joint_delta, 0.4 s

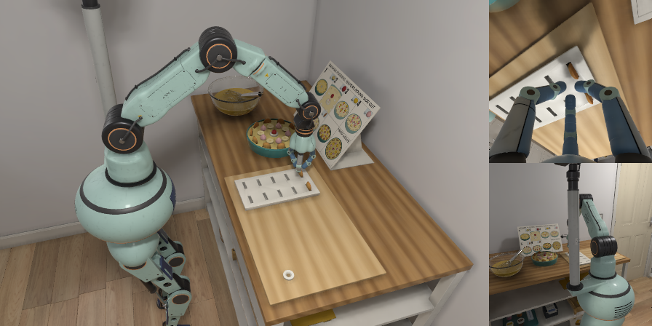R joints 7 43 86 1 47 53, 568 -65 79, 0 0 -100, 49 -87 0, 16, tips 0 -16 147, 14 8 147, -14 8 147. Torso joints 320. Base. Camera 104 -980 921, 21 74 -63, 96 -27 0

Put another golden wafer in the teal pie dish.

R494511491499497504512t500494500i505503500m495503500 B500500500
